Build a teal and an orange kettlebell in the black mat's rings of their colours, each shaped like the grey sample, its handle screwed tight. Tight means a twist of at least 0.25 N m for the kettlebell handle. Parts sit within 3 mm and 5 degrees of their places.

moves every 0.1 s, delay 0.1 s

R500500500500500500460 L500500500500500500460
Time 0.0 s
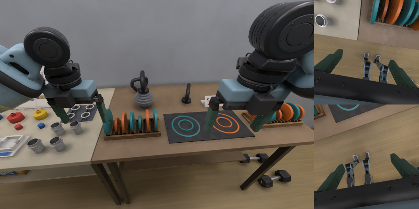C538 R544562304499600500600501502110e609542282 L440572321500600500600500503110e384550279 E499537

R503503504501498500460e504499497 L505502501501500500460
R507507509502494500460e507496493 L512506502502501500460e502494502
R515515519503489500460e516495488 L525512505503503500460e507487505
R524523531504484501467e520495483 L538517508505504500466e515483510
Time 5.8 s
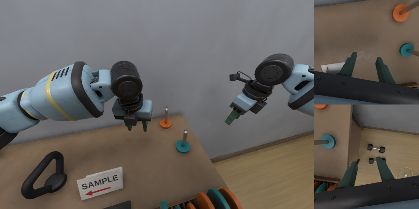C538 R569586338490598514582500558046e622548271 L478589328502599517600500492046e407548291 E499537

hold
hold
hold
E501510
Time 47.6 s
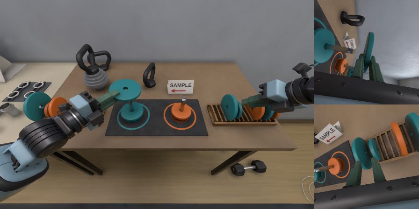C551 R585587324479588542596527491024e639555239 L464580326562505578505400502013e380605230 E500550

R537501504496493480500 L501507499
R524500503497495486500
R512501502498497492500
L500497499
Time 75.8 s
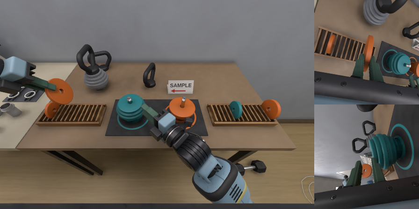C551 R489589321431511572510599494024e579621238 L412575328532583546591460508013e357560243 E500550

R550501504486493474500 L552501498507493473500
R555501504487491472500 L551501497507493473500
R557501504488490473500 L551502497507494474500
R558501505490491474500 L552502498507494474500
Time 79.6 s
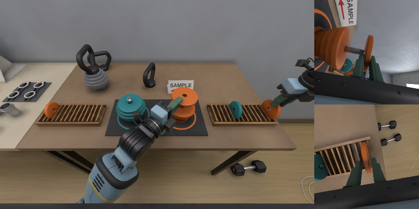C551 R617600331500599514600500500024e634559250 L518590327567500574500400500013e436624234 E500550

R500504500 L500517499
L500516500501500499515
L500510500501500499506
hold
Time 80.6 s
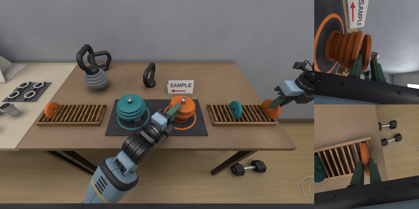C551 R617601331500599514600500500013e634560250 L518597327567500574500400500020e434625231 E500550

R498462500501500501500 L495497495
R495450500502501502500e500485506 L490497489
R487449499504503508500 L485497483
R477458497506506514500 L482496481501500500504
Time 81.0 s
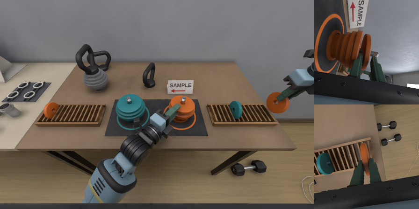C551 R616584331497599515600503499013e634554252 L515597324567500574500400500020e431625228 E500550

R466475497508508519500 L480489486499500502500
R457490498509509522500 L480485495496501506500e480497511
R452498498509509523500 L473477501493503512500e470490535
R449500497509509524500 L463475503490505519500e460481552
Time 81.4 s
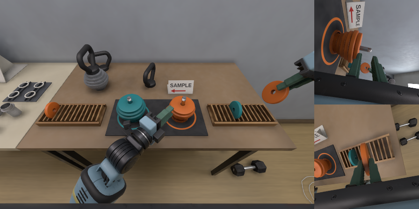C551 R600575331471591529594533489013e637555246 L507591320568507573506400503024e421624233 E500550

R447501497510510524500 L454483503488506524500e451470559
R447502497510510524500 L449493503488507528500e446460555
R448502497510509525500 L445499504489508528500
R448502497510509525500 L443501504490509527500
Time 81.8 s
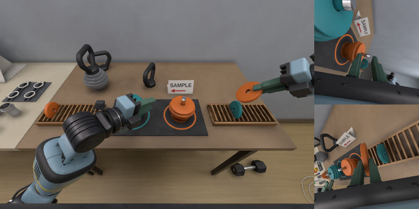C551 R577577330447571547574565484013e640556236 L486584321565542563542411517024e399608255 E500550

R447503497510510524500 L442502504492509525500
R447502497510510524500e497513499 L442501504493509524500
R450501496509508522500e494524503 L448501504493508521500
R455501496508506520500e486544505 L454500504494507518500
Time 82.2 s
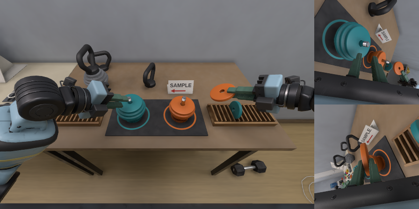C551 R555578329436542564544589486013e639563235 L461584323551571549573435518024e382591261 E500550

R457501497508505519500e474567502 L456500504495507518500
R457501497508507519500e462578498 L453500504495508519500
R458501498509508520500e452577495 L450501503494508521500
R463502498508506518500e450565491 L446501503494508522500e482469501
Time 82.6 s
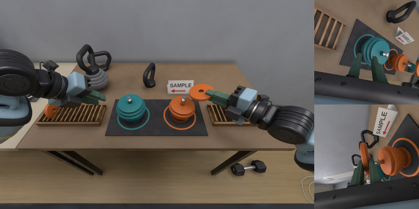C551 R536580328435516574517598493013e623594235 L441584324534586538590459513024e374579262 E500550

R472503498506505513500e454549489 L443500504494509523500e478460497
R483503498503503507500e471528491 L441500504494508522500e478460493
R492504499 L441500504495506519500e483472490
R498502500501500501500 L442500504497504512500
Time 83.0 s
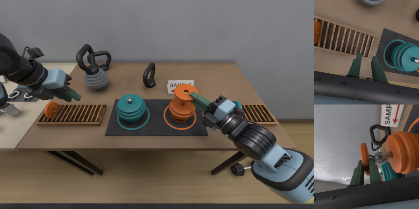C551 R527581328438501579501600499013e610608232 L416584326507596527600492503024e365564259 E500550

L444500504498502506500
R499499499 L447502503
L452506503
L464513503
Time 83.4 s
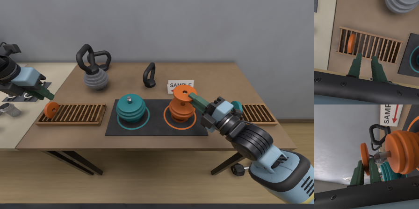C551 R526582328438501579500600499013e609608231 L392584327500597524600500501024e359559249 E500550

R500499500501500501500 L476520502
L488521501
L496516500
L500508499
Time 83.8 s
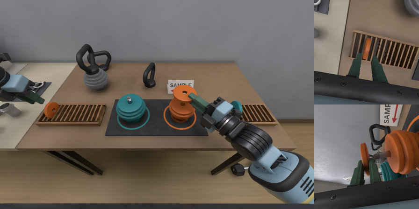C551 R526582328438500579500600499013e609608231 L382592328500597524600500501024e357560245 E500550

hold
hold
L500500500
L500501500
R501501500 L501507502
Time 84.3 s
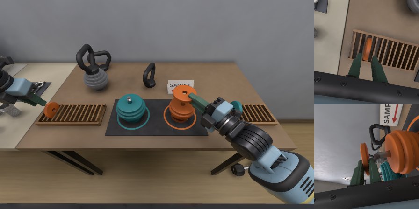C551 R526582328438500579500600499013e609608231 L382594328500597524600500501024e357560245 E500550

R502505500 L501514503
R502509500 L500520504
R500511499 L500523505
R500513499 L500518504
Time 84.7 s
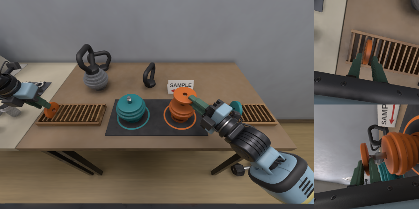C551 R527586328438500579500600500013e609609229 L383602330500597524600500501024e358563245 E500550

R500515500501500501500 L500509503500501500476
R500511500502500501500 L500503501
R500507500501500500515
R500502500501500500506
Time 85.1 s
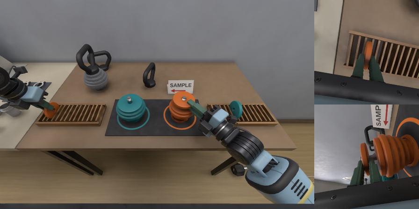C551 R527591328438500579500600500016e609609227 L383604330500597524600500500013e358564245 E500550

R500500500
hold
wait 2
L499499500
L499492500
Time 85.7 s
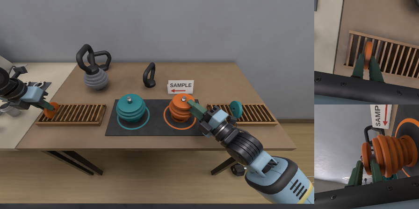C551 R527592328438499579500600501019e609610227 L383604330500597524600500500013e358564245 E500550

R500499499 L500482500
R503499495 L501465500501499500500
R508499490 L503452500501499498500e500486508
R512499485 L512448499503498492500e499486505
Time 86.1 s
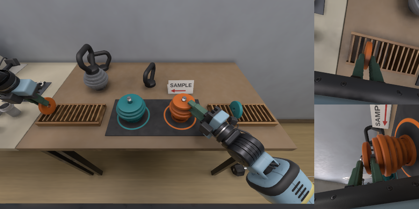C551 R529592326438499579500600501019e610609224 L383591330501597524600498501013e359560247 E500550

R514500482500499500505 L522452499505496486500e499491502
R514499486498499498500 L534468498506494481500e498497497
R513501494496500495500 L543483498507493477500
R517501500493498487500 L549495499507493475500
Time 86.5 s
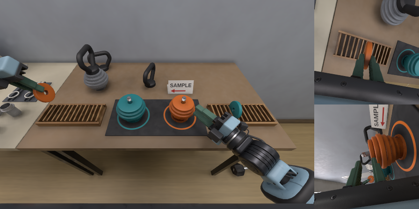C551 R534591321438503578503600498024e617603219 L397577330525591534595471508013e358559246 E500550

R522501502491496479500 L551499499508492474500
R528501503490495473500 L553501498508492474500
R532501503490495469500 L553501498508492474500
R534500502491495470500 L553502499508492474500
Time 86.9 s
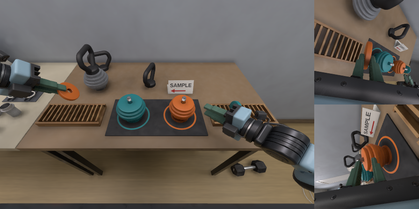C551 R546592322441538571541590486024e635576231 L420577330551571548576437513013e356563240 E500550

R534501502493494472500 L553502498508492474500
R534501503495493473500 L553502498508493474500
R533500502496492474500 L554502498508493474500
R532500502496492475500 L555503498508493474500
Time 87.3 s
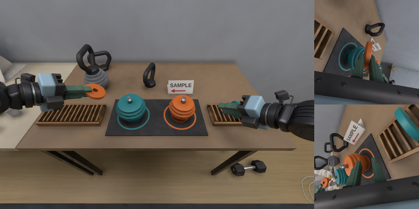C551 R560592323456565562575564485024e639561234 L443578329566542562546412511013e360576237 E500550

R532500503497493475500 L556502497508493474500
R531500503497493475500 L554502498508493476500e551569497
R529500502497493476500 L552501498507493478500e561567494
R525500502497494477500 L553500498506495483500
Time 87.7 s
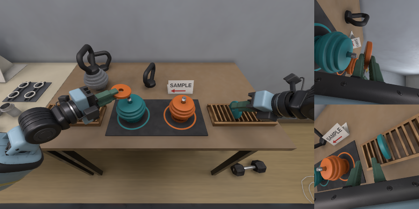C551 R574592324477580555594532493024e639559238 L466580329568511572511401504013e381604237 E500550

R521500502497494477500 L555500498504497488500
R514501502497495480500 L556499499502498494500
R507503501498496485500 L555499499
R503504500499498491500 L555498499501500499500
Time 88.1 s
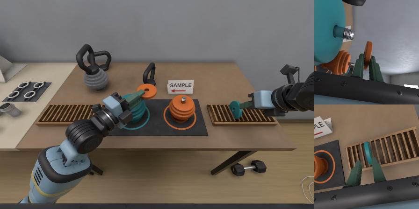C551 R580592324497586550600503500024e636562244 L490580329566501575501400501013e411620238 E500550

R501503500 L555499499
L551499499e548505505
L546499499
R499500500 L535501499
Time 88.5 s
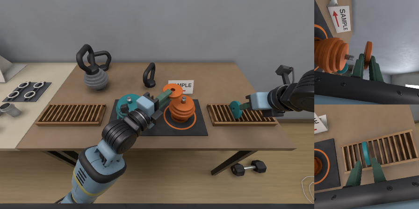C551 R581593324500587550600500500024e635562245 L512580329566501575500400500013e434623240 E500550

L524505499
L512507499
L504506499
hold
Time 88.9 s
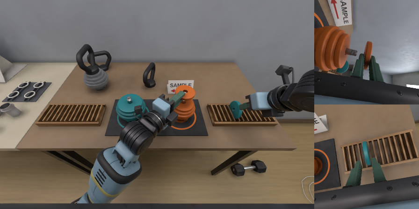C551 R580593324500587550600500500024e635562245 L519583329566501575500400500013e440623238 E500550

hold
hold
R501507504 L500503500
R501514508 L501507500
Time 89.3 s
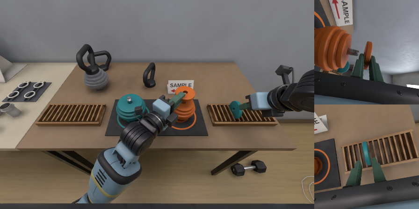C551 R581594325500587550600500500024e635563245 L519584329566501575500400500013e439623238 E500550

R500519510 L501510500
R500520511 L500510500
R500515508 L500510500
R500508505500500500476 L500508500501500499500
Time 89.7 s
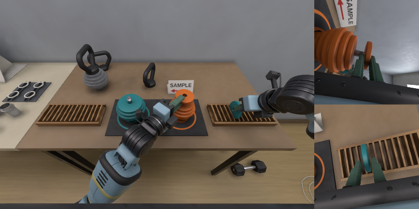C551 R581602329500587550600500500024e633567247 L519589329567501575500400500013e438624236 E500550

R500503502
L500501500501500499514
L500500500501500499506
hold
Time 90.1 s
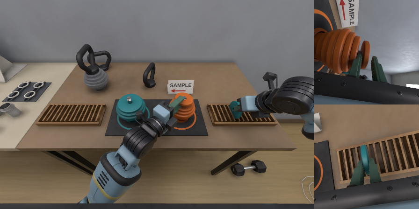C551 R581603330500587550600500500013e633567247 L519590329567500575500400500020e438624235 E500550

hold
R500498499
R500491500e502493501
R500479500 L499497499
R500463500501500501500 L495498495
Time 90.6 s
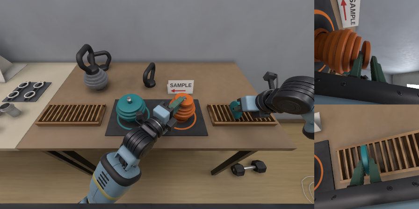C551 R581601330500587549600500500013e633565248 L519590329567500575500400500020e437624235 E500550

R499451500501500503500 L491498489
R495449499502501509500 L486498484
R489456499503503515500 L485496483500500500532
R478472500504504521500 L490489489498501503500
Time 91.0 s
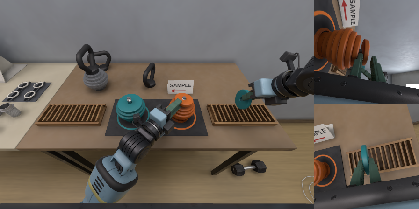C551 R579581329492586551599510499013e634560249 L515589324567498575499400499019e433625230 E500550

R467488500505504525500 L495483497495501508500e497496519
R457498500505504526500 L492480502492503515500
R450500499505504527500 L485483504490505523500
R447501498504504527500 L471491508489506528500
